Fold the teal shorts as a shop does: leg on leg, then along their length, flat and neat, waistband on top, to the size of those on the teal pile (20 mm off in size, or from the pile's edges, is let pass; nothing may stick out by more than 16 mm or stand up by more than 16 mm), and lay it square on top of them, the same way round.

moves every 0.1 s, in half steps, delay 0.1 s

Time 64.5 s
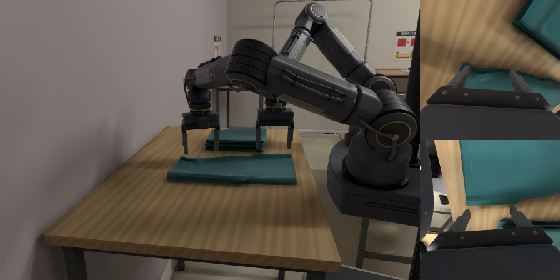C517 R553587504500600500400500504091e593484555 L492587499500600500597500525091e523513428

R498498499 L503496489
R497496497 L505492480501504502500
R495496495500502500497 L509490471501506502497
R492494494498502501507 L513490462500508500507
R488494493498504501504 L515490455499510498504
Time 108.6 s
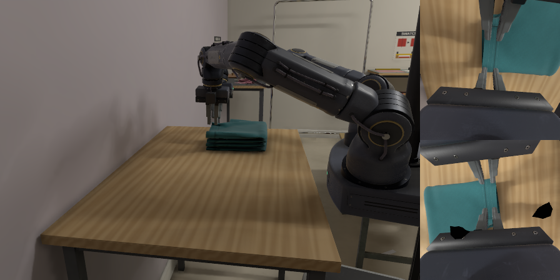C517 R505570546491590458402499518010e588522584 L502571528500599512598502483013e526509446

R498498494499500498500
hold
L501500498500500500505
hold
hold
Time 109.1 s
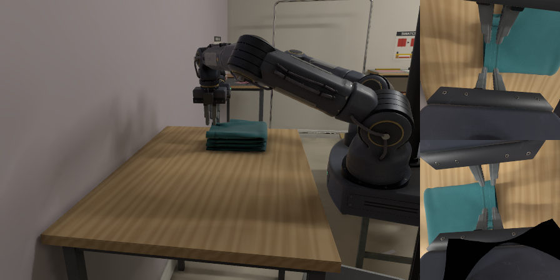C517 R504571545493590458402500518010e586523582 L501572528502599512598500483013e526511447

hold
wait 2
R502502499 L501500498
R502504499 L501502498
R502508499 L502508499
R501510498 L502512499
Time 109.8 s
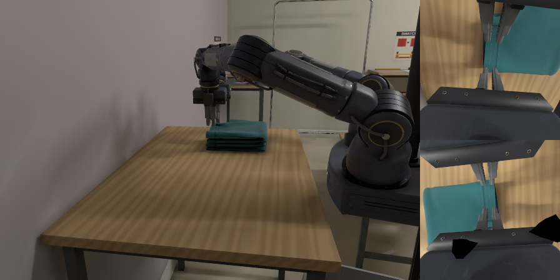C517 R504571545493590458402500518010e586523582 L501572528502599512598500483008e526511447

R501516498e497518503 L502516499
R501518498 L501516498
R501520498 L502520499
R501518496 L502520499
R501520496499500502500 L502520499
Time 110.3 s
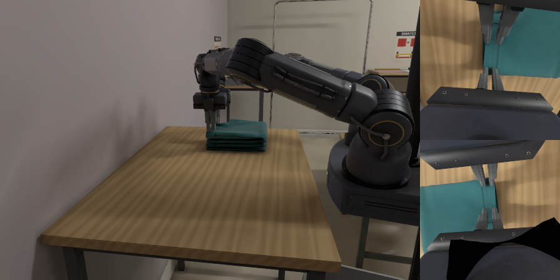C517 R504576545493590458402500518010e586526583 L501577528502599512598500483008e525512447

R501518496 L501518498
R501516498 L501516498
R501512498 L501514498
R502508499500500500497 L500510500
R502506499 L500506500
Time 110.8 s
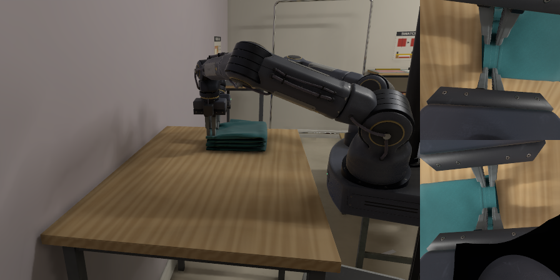C517 R504581545492590457402499518010e586528584 L501582528502599512598500483008e524514447

hold
L501502498
R501498498500500500505
hold
hold
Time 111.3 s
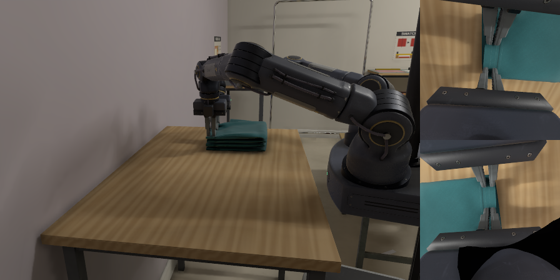C517 R504581545492590457402500518005e586529584 L501582528502599512598500483008e524515447

hold
hold
hold
hold
hold
L502504499
hold
L501504498501502502500
hold
hold
L502506499
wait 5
R500500500
R500502500
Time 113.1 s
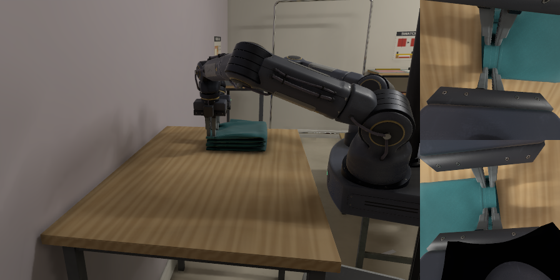C517 R504581545492590457402500518007e586529584 L501582528502599512598501482008e524514447

hold
R502502499
R503502503
R504500507
R503500510
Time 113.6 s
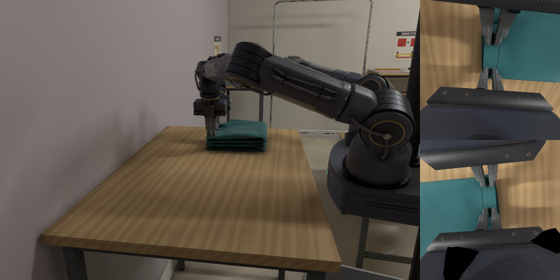C517 R504582545492590456402500518007e586529584 L501582528502599512598501482008e524514447

R503500510
R503502510
R503500512
R503500512502500499500
R503500512
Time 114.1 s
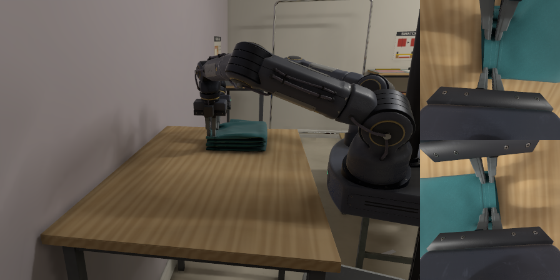C517 R504581547492590456402500518007e586529585 L501582528502599512598501482008e524515447

R504502509
R505502511
R503500512
R503500512
R503502512
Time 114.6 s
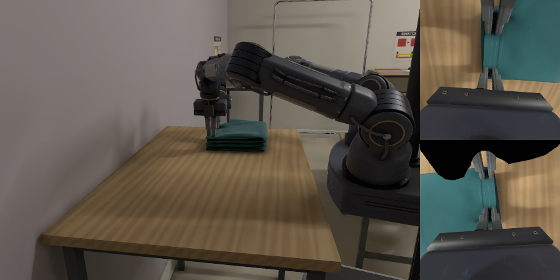C517 R505581550492590457402500518007e587529585 L501583529502599512598501482008e524515447

R505502511
R505500511
R505500511
R503500512 L499506498
R503502512
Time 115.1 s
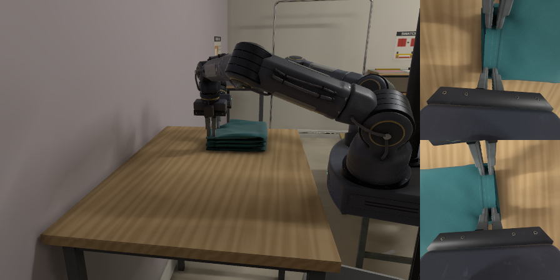C517 R505582552492590457402500518007e588529586 L501583529502599512598501482008e524515447

R503502512
R503500512
R503500512
R503500512
R505500511
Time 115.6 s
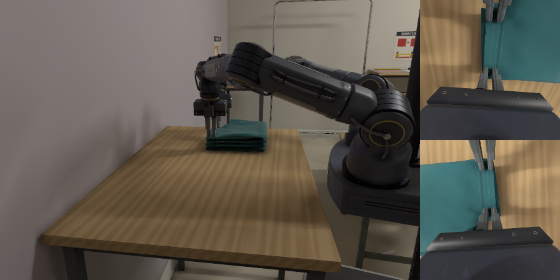C517 R505582555492590457402500518007e588529587 L501583529502599512598501482008e524515448

R504500509
hold
R500500500
hold
hold
R502500499
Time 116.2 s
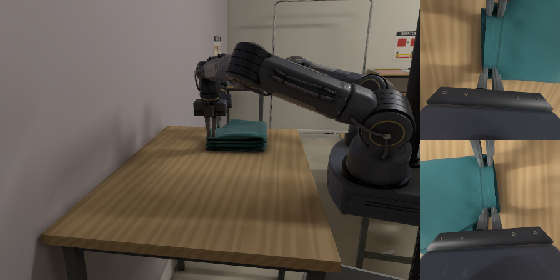C517 R506582557492590457402500518007e589529587 L501583529502599512598500482008e524515448

hold
hold
hold
R501500498
R501502498
R501504498
hold
R502504499
hold
hold
R501506498
hold
hold
hold
R501504498
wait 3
R502502499
R502498499
R502490501504500499500
R502482501
R503474503506500498500
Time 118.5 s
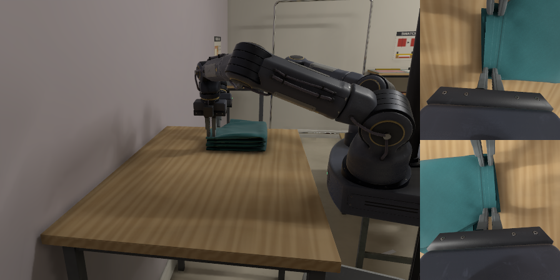C517 R506581557492591458402500518007e589529587 L501583529502599512598500482008e524515448

R505470505506500498500
R508470506508500500500
R511472510508500500500
R516474512508500498500
R519476516508500498500
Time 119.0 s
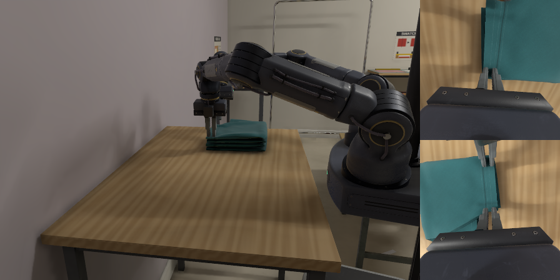C517 R508574559493593464402500518007e590523586 L501583529502599512598500482008e524515447

R522480519510500497500
R526484520510500497500
R528490521510500497500
R531492523510500499500
R531498523508500500500e524494514
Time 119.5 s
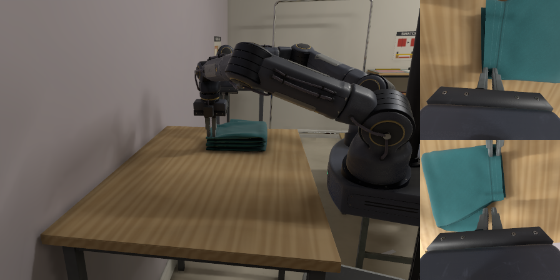C517 R514570564495596472402500518007e594517587 L501583529502599512598500482008e524515448

R533500524508500498500
R533506524508500498500
R530504521508500498500
R528506520506500498500
R523506517504500499500
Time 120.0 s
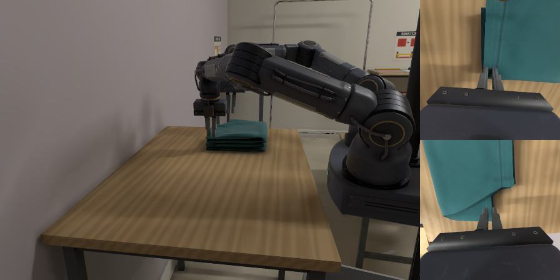C517 R522571571496598478402500518007e602515591 L501583529502599512598501482008e524515447

R518506512504500499500
R512504507
hold
hold
hold
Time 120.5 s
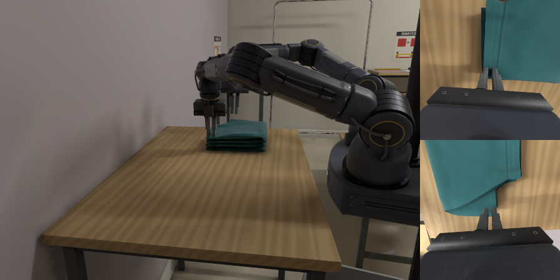C517 R525572573497598480402500518007e605514592 L501583529502599512598501482008e524515447

R501502498
R501504498
R502510499
R502514499
R504518499
R504518499
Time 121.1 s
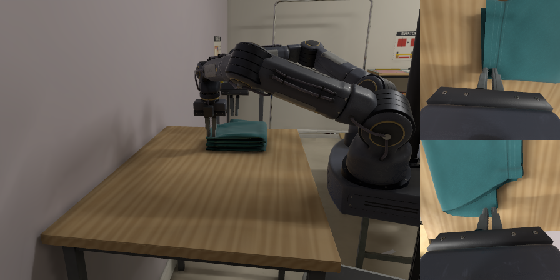C517 R525575573497598480402500518007e605514592 L501583529502599512598501482008e524515447

R502520499
R502520501
R504518501
R504516499
R502512499
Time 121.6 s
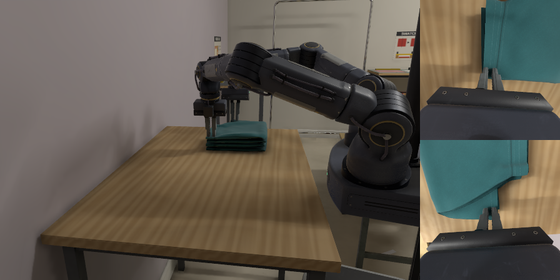C517 R526580574497598480402500518007e605516593 L501583529502599512598501482008e524515447

R502506499e499512504
R502502499
hold
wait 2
R499500498
R499502498
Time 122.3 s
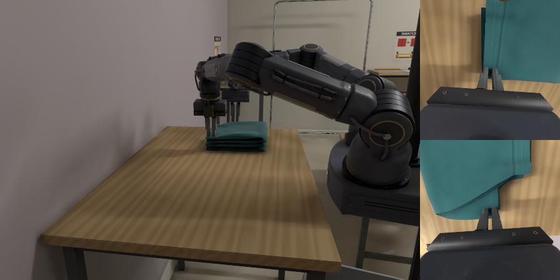C517 R526582574497598480402500518007e606518594 L501583529502599512598501482008e524515447

R502504499
R502504499
R502506499
hold
hold
hold
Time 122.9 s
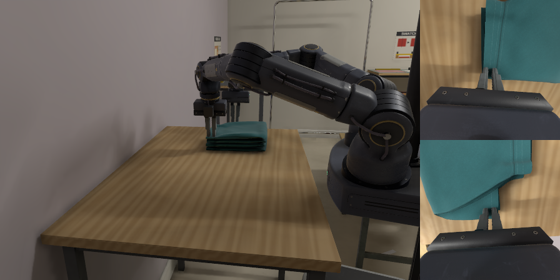C517 R526583574496598480402500518008e606518594 L501583529502599512598501482008e524515448

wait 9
R501500498 L501502498
R501496498 L501498498
R501492498 L501494498
R502484499 L501486498
R499476498 L501478498
R501472498500498500514 L502472499502500499513
R501470498496498501500 L502468499506500498500
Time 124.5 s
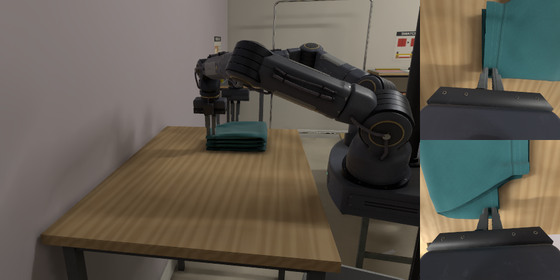C517 R526580574497598480402500518007e606517594 L501580528502599512598501482008e524513447

R502468501490500503526 L503466497512500497525
R503468503488500503500 L504470493514500498500
R504470507488500503530 L505472488516500498536
R506474509488500501500 L508474483514500498500
R507478513488500501512 L509478481514500496518
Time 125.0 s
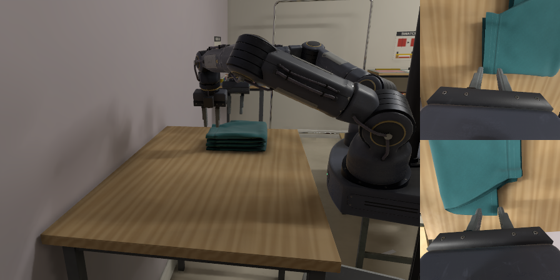C517 R526572575495596473401500517044e607515594 L501573528503598521598501482038e525510441

R508480514490500503500 L511480479514500496500
R508482516490500503511 L510482475514500496511
R509484518490500503500 L511484472514500496500
R510486522490500501509 L511486470512500497509e501502450
R510488524490500501500 L512488468512500497500e503502450
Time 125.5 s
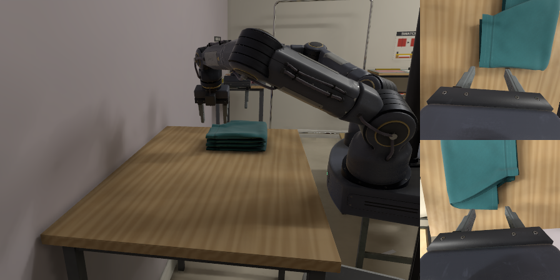C517 R528567579493593464402500517068e610516596 L504568522506594533598500482067e525508428

R510488524492500502508 L514488465512500499508e505500449
R510490524492500502500 L514490465510500499500
R511492526492500502508 L514492465510500497508
R513494526492500500500 L514492465510500497500
R512494524494500502506 L516494465508500498506
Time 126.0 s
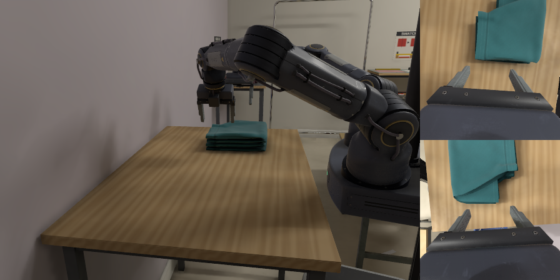C517 R530565586492590456401500517093e612519597 L507565514507591542598501482092e527507415

R512496524494500502500 L514494465508500498500
R510498524494500502506 L514496467508500498506
R510498524494500502500e495516505 L513498470508500498500
R510496522496500501504e495518505 L511498472506500498504
R509496518496500501500e495514503 L510498475506500498500
